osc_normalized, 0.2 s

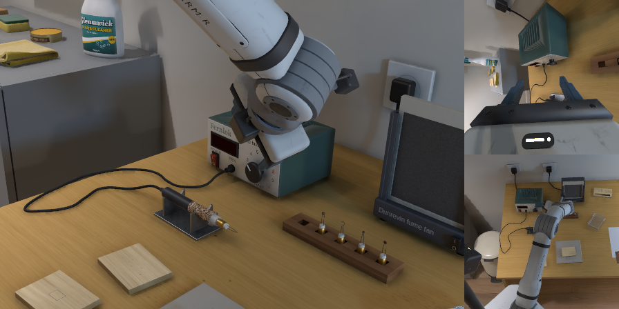R 584 432 131, -16 78 -61, 46 -48 -74, 74. Camera 556 -314 439, 0 91 -41, 100 1 3

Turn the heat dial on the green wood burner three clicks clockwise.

[-0.010, -0.017, 0.037, 0.000, 0.000, 0.000, -0.34]
